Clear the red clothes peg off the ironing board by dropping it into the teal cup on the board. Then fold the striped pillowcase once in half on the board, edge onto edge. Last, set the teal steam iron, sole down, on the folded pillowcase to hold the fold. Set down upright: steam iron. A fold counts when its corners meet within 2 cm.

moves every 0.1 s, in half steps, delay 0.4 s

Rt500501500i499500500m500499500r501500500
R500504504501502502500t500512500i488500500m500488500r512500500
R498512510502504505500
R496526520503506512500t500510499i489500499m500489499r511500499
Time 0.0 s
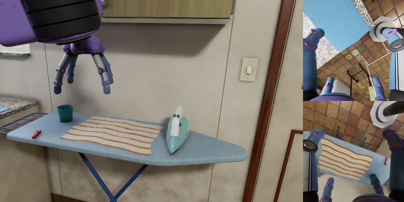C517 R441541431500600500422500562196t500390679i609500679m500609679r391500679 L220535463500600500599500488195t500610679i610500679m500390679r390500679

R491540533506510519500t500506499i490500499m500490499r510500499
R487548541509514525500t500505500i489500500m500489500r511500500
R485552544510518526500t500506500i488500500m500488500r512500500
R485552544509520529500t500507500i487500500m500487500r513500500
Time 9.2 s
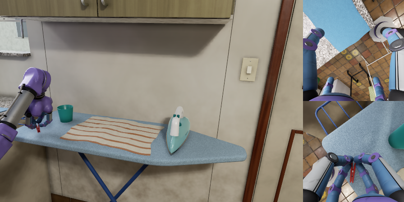C517 R362601480467588536593536497012t500486676i514500675m504518678r481497678 L220535463500600500599500488195t500610679i610500679m500390679r390500679

R526440550526486530500
R528452553526488530500
R531472560526488528500
R534490570526488528500
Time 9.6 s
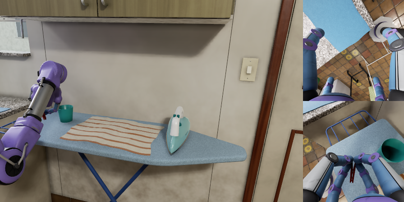C517 R366586489449574543585552513012t500486676i514500675m504518678r481497678 L220535463500600500599500488195t500610679i610500679m500390679r390500679

R537502573526490528500
R537506573526492528500
R534508570525494526500
R530510561521496523500
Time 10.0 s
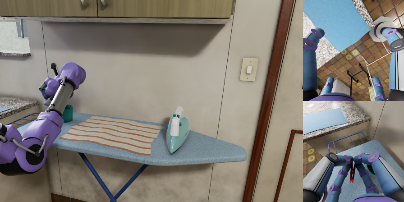C517 R371577501431554548571564531012t500486676i514500675m504518678r481497678 L220535463500600500599500488195t500610679i610500679m500390679r390500679

R521518541514498516500
R509526520
R501520506503502501500
hold
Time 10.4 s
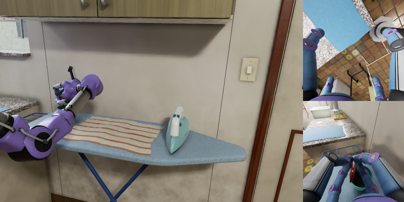C517 R378577516419531549555570547012t500486676i514500675m504518678r481497678 L220535463500600500599500488195t500610679i610500679m500390679r390500679

hold
hold
Rt500498500i502500500m496497498r504503497
Rt500491502i509500502m496504500r497503499
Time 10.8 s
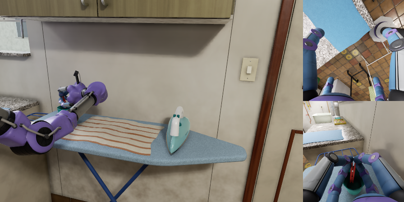C517 R380580520417524550550570550012t500486676i514500675m504518678r481497678 L220535463500600500599500488195t500610679i610500679m500390679r390500679

Rt500484502i516500503m496512501r489503500
Rt500484502i517500503m497514501r487503501
Rm498512501r488502501
Ri506500501m500506501r494501501
Rr498500501
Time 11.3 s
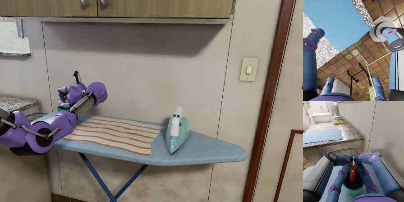C517 R380580520417524550551570550016t500483677i516500676m503519678r480497678 L220535463500600500599500488195t500610679i610500679m500390679r390500679

hold
Rm500499500
hold
hold
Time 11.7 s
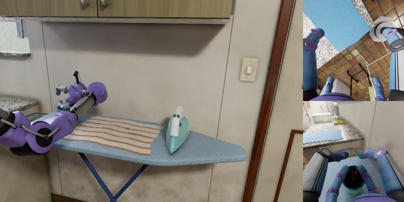C517 R380580520417524550551570550046t500468679i532500678m500533679r467500678 L220535463500600500599500488195t500610679i610500679m500390679r390500679

R505490498496500491500t500488500i512500500m500512500r488500500
R511482495489500481500t500487500i513500500m500513500r487500500
R512472492486500473500
R514472492482500469500
R516472493485500465500
R517476494489498465500
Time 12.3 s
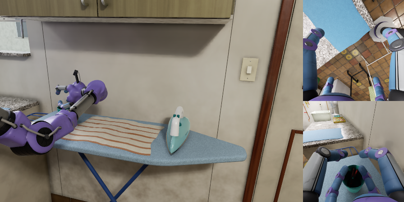C517 R380579520418529550554569549057t500461679i538500679m500538679r462500679 L220535463500600500599500488195t500610679i610500679m500390679r390500679

R518488501497492469500
R518500507504488470500
R518508512510484469500
R518510512513482470500
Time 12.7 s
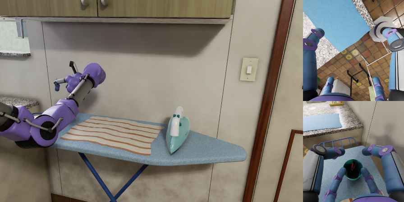C517 R384575518428552545569559541071t500455679i545500679m500545679r454500679 L220535463500600500599500488195t500610679i610500679m500390679r390500679

R518510512514480472500
R518512512515480474500
R516512512514480472500
R519512513514478472500
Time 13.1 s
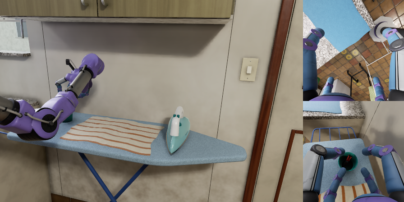C517 R388575519437566542576541551072t500455679i545500679m500546679r454500679 L220535463500600500599500488195t500610679i610500679m500390679r390500679

R519512513512478473500
R518514512512478473500
R516512512512478473500
R517512514510478474500
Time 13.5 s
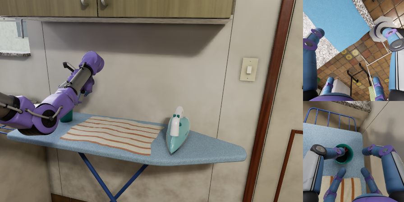C517 R392578522445573540573519565072t500455679i545500679m500546679r454500679 L220535463500600500599500488195t500610679i610500679m500390679r390500679

R519514513508478474500
R518512512507476473500
R518512512507476473500
R517512514508476474500
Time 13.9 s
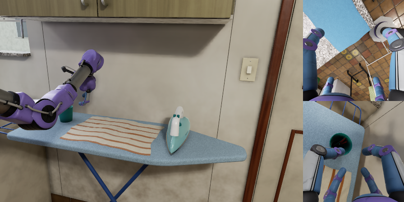C517 R397581524453580538562499578072t500455679i545500679m500546679r454500679 L220535463500600500599500488195t500610679i610500679m500390679r390500679

R519512513508476474500
R518512512506474473500
R516510512506474473500
R516514512504474474500
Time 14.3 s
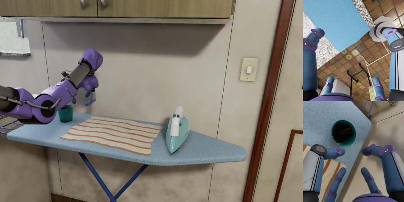C517 R401584527463586535545484588072t500455679i545500679m500546679r454500679 L220535463500600500599500488195t500610679i610500679m500390679r390500679

R518514512504474474500
R519512513504474474500
R516512512502474475500
R516512512500474476500
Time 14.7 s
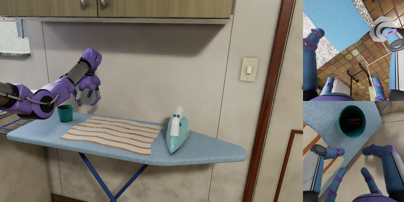C517 R405587530473590533523473594072t500455679i545500679m500546679r454500679 L220535463500600500599500488195t500610679i610500679m500390679r390500679

R518512512500472476500
R519512513500472476500
R519512513500472476500
R516514512498472477500
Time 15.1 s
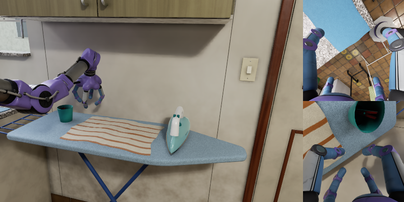C517 R410590532483594530498469595072t500455679i545500679m500546679r454500679 L220535463500600500599500488195t500610679i610500679m500390679r390500679

R516514512498472477500
R516514512497474477500
R516512512497474477500
R516510512497474479500
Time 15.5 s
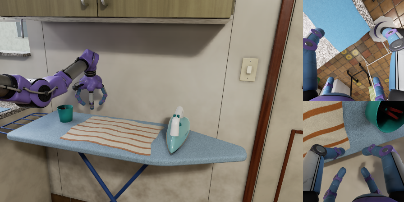C517 R414593535493596527472472592072t500455679i545500679m500546679r454500679 L220535463500600500599500488195t500610679i610500679m500390679r390500679

R513508510497480484500
R507506506497488488500
R503502503499494494500
hold
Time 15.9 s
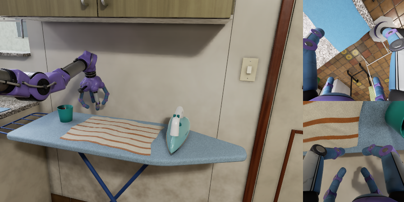C517 R418595537504597524450481585072t500455679i546500679m500546679r454500679 L220535463500600500599500488195t500610679i610500679m500390679r390500679

R502502499
hold
hold
hold
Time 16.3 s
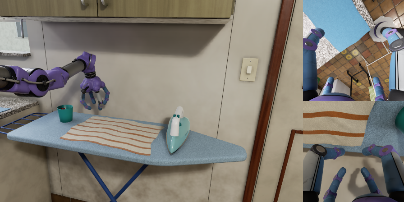C517 R420596539508597523442486580072t500455679i545500679m500546679r454500679 L220535463500600500599500488195t500610679i610500679m500390679r390500679

R500516504
R500532509503500501500
R500540509504498500500
R501540508504498500500
R501538506504498500500
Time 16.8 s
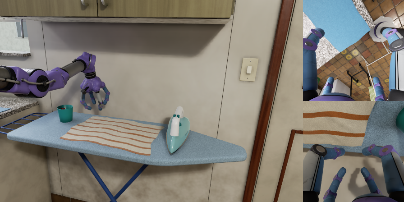C517 R420597538509597523442486580072t500455679i546500679m500546679r454500679 L220535463500600500599500488195t500610679i610500679m500390679r390500679

R501532506t500505500i496500500m500495500r506500500
R503522501
R505508496502500499500t500505500i496500500m500495500r506500500
R507504490t500505500i496500501m500495500r506500500
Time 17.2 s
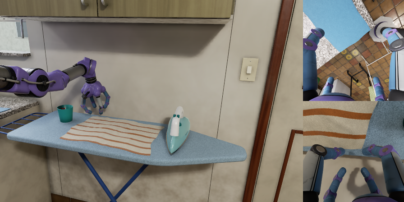C517 R420604540508597525441484579072t500455679i546500679m500546679r454500679 L220535463500600500599500488195t500610679i610500679m500390679r390500679

R507504490t500505500i496499501m500495500r506500500
R507504492t500505500i496499501m500495500r506500500
R507506492t500505500i495499500m500495500r506500500
R507506490t500505500i495499500m500495500r506500500
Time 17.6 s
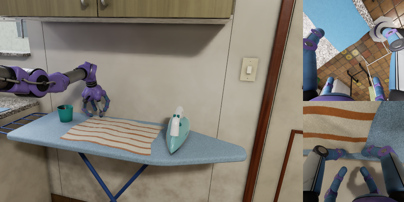C517 R420609541508596526441483579062t500460679i541501678m500541679r459500679 L220535463500600500599500488195t500610679i610500679m500390679r390500679

R505504491t500505500i496499500m500495500r506500499
R505504491t500504501i496499501m500494500r506500500
R507504490t500504501i497499501m500494500r506500500
R507506490t500504500i496499501m500494500r505500500
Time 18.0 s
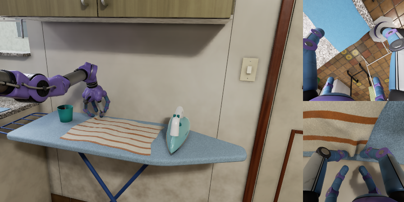C517 R422609539508596527441483579050t500466679i535501678m500536679r466500679 L220535463500600500599500488195t500610679i610500679m500390679r390500679

R507506492t500505500i496499501m500494500r506500500
R507506492t500505500i496498500m500494499r506500499
R507506490t500504500i496498500m500494499r506500499
R506504493t500504501i496498501m500494500r506500500
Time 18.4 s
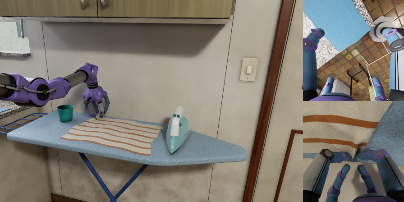C517 R423609537508596527441483579037t500473679i529501679m500529679r473500679 L220535463500600500599500488195t500610679i610500679m500390679r390500679

Rt500503501i497499501r505500500
Rt500504501i497499501m500495500r505500500
R500504500t500505500i495499500m500494500r506500500
Rt500505500i495499500m500494500r505500500
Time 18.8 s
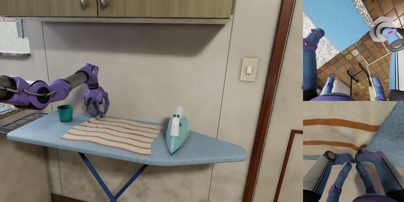C517 R424610535508596527441483579022t500480678i523501678m500522679r480500679 L220535463500600500599500488195t500610679i610500679m500390679r390500679

Rt500505500i495499500m500494500r506500500
Rt500505500i495499500m500494499r506500499
R500500500t500506499i494499500m500493499r508500500
R500486500501504502500t500508499i498499499m500492500r509500500
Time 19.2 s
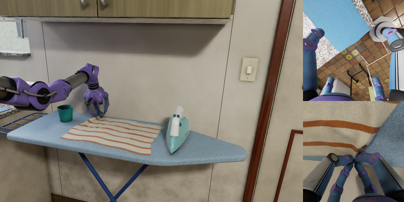C517 R424610535508596527441483579011t500486679i518501679m500516679r486500679 L220535463500600500599500488195t500610679i610500679m500390679r390500679

R498466496501510502500t500509499m499491500r510500498
R495454485502518504500t500510498i495499497m499490498r510500497
R493456475501524506500t500512493i484498493m499483492r518499492
R494468472501524506500t500518488i475498487m499474485r528499485
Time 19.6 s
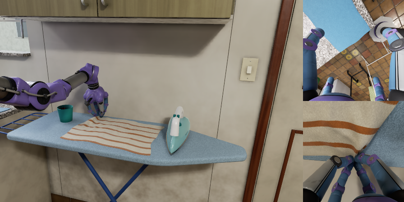C517 R424610535508596527441483579004t500488681i515501680m501512680r489500681 L220535463500600500599500488195t500610679i610500679m500390679r390500679

R496480476500520504500t500523484i469498482m498468480r536499479
R495492485499512503500t500523485
hold
Rt500522486
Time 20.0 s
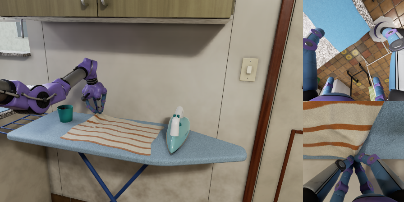C517 R424602532509596527451481585000t500490683i515502680m502509683r489501684 L220535463500600500599500488195t500610679i610500679m500390679r390500679

R500500500
hold
hold
hold
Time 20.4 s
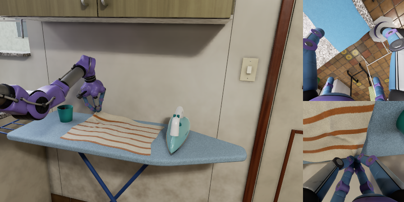C517 R423599528509596526460480589000t500490681i514501681m502508683r491501683 L220535463500600500599500488195t500610679i610500679m500390679r390500679

hold
hold
hold
hold
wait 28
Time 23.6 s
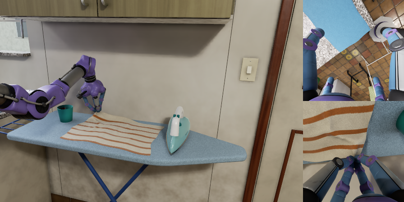C517 R423599528509596526460480589000t500490681i514501681m502508683r492501683 L220535463500600500599500488195t500610679i610500679m500390679r390500679

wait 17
R496496486502508504500
R494492472502518505500
R491490460503526507500
R489490455502532510500
R490492452502534510500
R490494452502534510500
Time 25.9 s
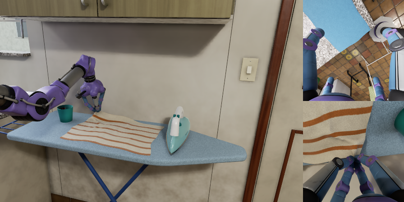C517 R422598527509596526464478591000t500490681i514501681m502508683r492501683 L220535463500600500599500488195t500610679i610500679m500390679r390500679

R490496452500536511500
R490498452500536511500
R490498452502534510500
R488500453502534510500
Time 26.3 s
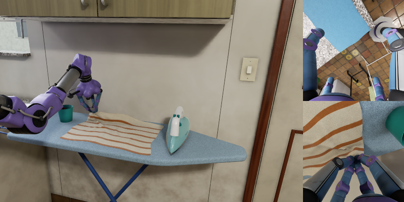C517 R420596517509596527487474596000t500490681i514501681m502508683r492501683 L220535463500600500599500488195t500610679i610500679m500390679r390500679

R488502453502534510500
R488504453502534510500
R489504450503534512500
R489504450503534512500
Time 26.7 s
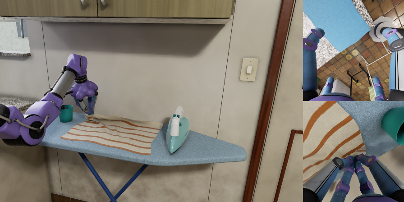C517 R418595507509596527514472595000t500490681i514501681m502509683r492501683 L220535463500600500599500488195t500610679i610500679m500390679r390500679

R487506451505534511500
R485508452505534511500
R487508451503534512500
R490510452503534512500
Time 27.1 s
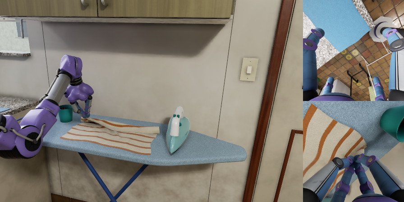C517 R415596496509596528540471587000t500490681i514501681m502509683r492501683 L220535463500600500599500488195t500610679i610500679m500390679r390500679

R488512453502534510500
R487514451502534510500
R485514452503534512500
R485516452503534512500
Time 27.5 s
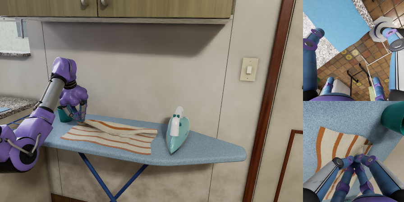C517 R412597486509595530562471573000t500491681i514501681m502509683r492501683 L220535463500600500599500488195t500610679i610500679m500390679r390500679

R488518457503532512500
R490524463502530510500
R495530474500526509500
R495530485499520507500
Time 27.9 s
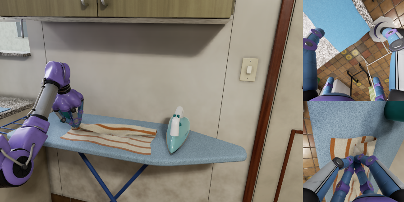C517 R409600475510595530581475553000t500491681i514501681m502509683r492501683 L220535463500600500599500488195t500610679i610500679m500390679r390500679

R497520493500512504500
hold
hold
hold
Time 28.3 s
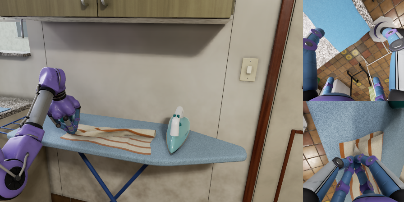C517 R408605468509595529592480534000t500491681i514501681m502509683r492501683 L220535463500600500599500488195t500610679i610500679m500390679r390500679

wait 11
R494500496
R488502492
R485502491
R488504492
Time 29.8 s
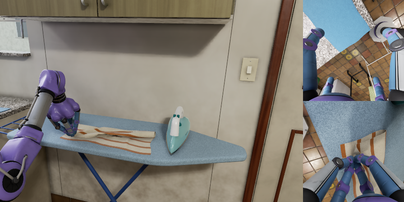C517 R407607468509595529593481531000t500491681i514501681m502509683r492501683 L220535463500600500599500488195t500610679i610500679m500390679r390500679

hold
R497500499
hold
hold
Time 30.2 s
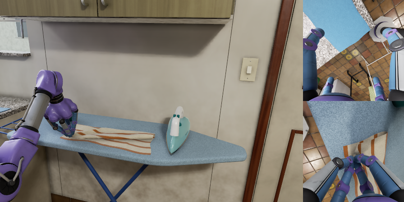C517 R405607466509595529593481531000t500491681i514501681m502509683r492501683 L220535463500600500599500488195t500610679i610500679m500390679r390500679

hold
hold
hold
hold
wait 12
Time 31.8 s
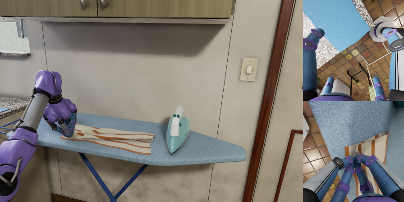C517 R404607466509595529593481531000t500491681i514501681m502509683r492501683 L220535463500600500599500488195t500610679i610500679m500390679r390500679

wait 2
Rt500519488i474499483m498473483r529499483
Rt500504495i490499491m498491492r511499492
Rt500488497i508499497m498511496r489499497
Rt500484499i514499499m498518497r483499498
Rt500483500i515500500m498519500r482500499
Rt500491500i509500501m499513500r487500499
hold
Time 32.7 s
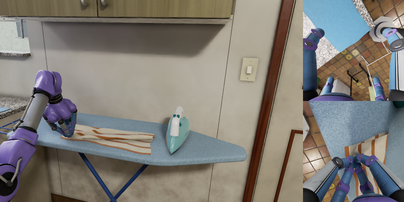C517 R404607466509595529593481531000t500490681i514501681m502509682r491501683 L220535463500600500599500488195t500610679i610500679m500390679r390500679

hold
hold
hold
R498476496
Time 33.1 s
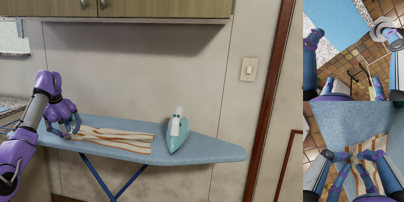C517 R404607466509595529593481531035t500472679i528500679m500526679r475500680 L220535463500600500599500488195t500610679i610500679m500390679r390500679

R499452494t500494500i506500500m500506500r493500500
R510440493500498500500t500487500i513500500m500513500r487500500
R526442495
R555460500497496499500
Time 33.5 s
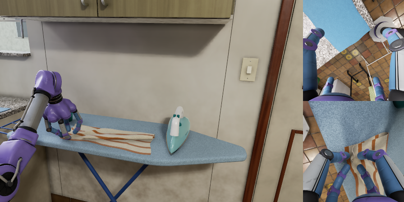C517 R404607466509595529593482531036t500472679i528500679m500528678r473500679 L220535463500600500599500488195t500610679i610500679m500390679r390500679

R580484504495492498500
R597496507493490499500
R606498507493490499500
R609498508495490498500
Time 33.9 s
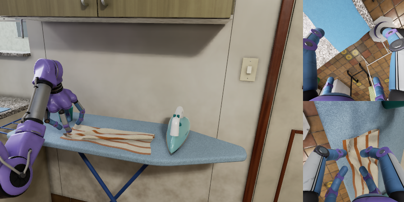C517 R408595465509595530593481532059t500460679i539500679m500539678r461500679 L220535463500600500599500488195t500610679i610500679m500390679r390500679

R612500509495490498500
R612500509495492498500
R609500508495492498500
R609500508497490497500
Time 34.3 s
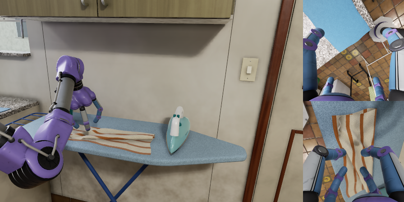C517 R429594466509596525590482540062t500459679i541500679m500541678r460500679 L220535463500600500599500488195t500610679i610500679m500390679r390500679

R609500508497490497500
R609500508497490497500
R609500508495490498500
R607500509495490498500
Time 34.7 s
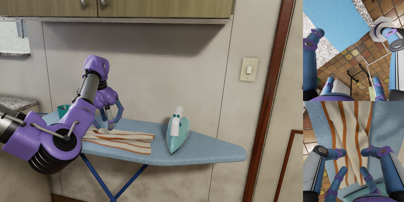C517 R452594468508597521587483547062t500459679i541500679m500541678r460500679 L220535463500600500599500488195t500610679i610500679m500390679r390500679

R603502509496492495500
R584502506498494495500
R559502504498494496500
R532502503
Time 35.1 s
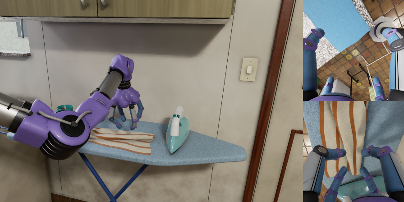C517 R476594469506598518583485554062t500459679i541500679m500541678r460500679 L220535463500600500599500488195t500610679i610500679m500390679r390500679

R510502502
hold
hold
R507508497491500489500t500502500i498500500m500499500r503500500
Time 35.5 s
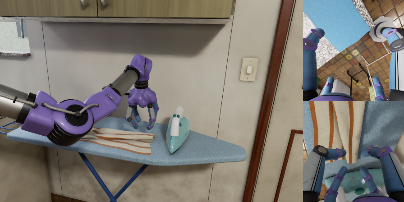C517 R492594470506599516580486559062t500459679i541500679m500541678r460500679 L220535463500600500599500488195t500610679i610500679m500390679r390500679

R517514490484502479500t500511500i488500500m500489500r511500500
R521516488481502473500t500511500i489500500r507500500
R522518486478502470500t500505500i495500500m500494500r506500500
R519522489480502474500i499500500
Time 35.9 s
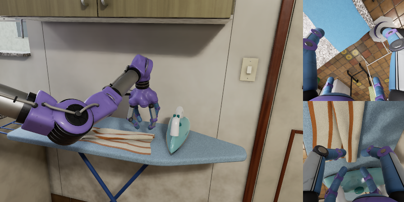C517 R493594470508598515579484559062t500459679i541500679m500541678r460500679 L220535463500600500599500488195t500610679i610500679m500390679r390500679

R515526493484500479500t500504498i494500497m500495498r508500497
R508530494492500486500t500502500i497500500m500497500r502500500
R501534497t500504498i493500497m500493497r507500497
R500534500t500508496i487500494m500487494r513500494
